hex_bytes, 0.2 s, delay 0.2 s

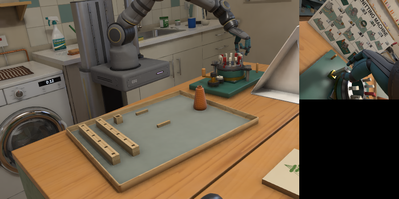R 390 280 1208, -1 100 0, 64 0 -77, 15, tips 13 20 105, 13 59 106, 5 37 62. Base. Camera 1264, -3 36 93, 100 9 0

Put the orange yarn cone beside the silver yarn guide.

6738707927FC803899CEA8007F2800800800800800800800800800800
